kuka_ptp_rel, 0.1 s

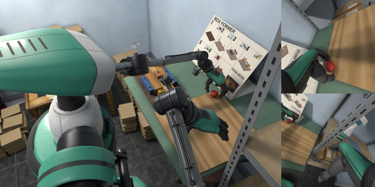R joints 83 45 -53 135 66 -112 75, 380 -104 1140, 0 0 -100, 100 0 0, 96, tips 15 -12 123, 21 106 124, 4 106 125, -13 107 122, -28 104 102. L joints 63 30 -40 35 80 -62 -58, 653 313 841, -1 0 -100, -72 69 0, 56, tips 15 -12 124, 24 -82 125, 7 -82 125, -10 -40 66, -21 -39 59. Torso joints 289. Base. Camera 165 -477 1743, 9 70 -71, 98 -20 -8

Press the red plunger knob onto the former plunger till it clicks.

L: PTP_REL {A1 -0.03, A2 0.03, A3 0.00, A4 0.07, A5 0.01, A6 0.00, A7 0.02}
L: GRIP(42.7)
L: SET_thumb({thumb_x 0.0, thumb_y -5.0, thumb_z 0.0})
L: SET_index({index_x 0.0, index_y 5.0, index_z 0.0})
L: SET_middle({middle_x 0.0, middle_y 5.0, middle_z 0.0})
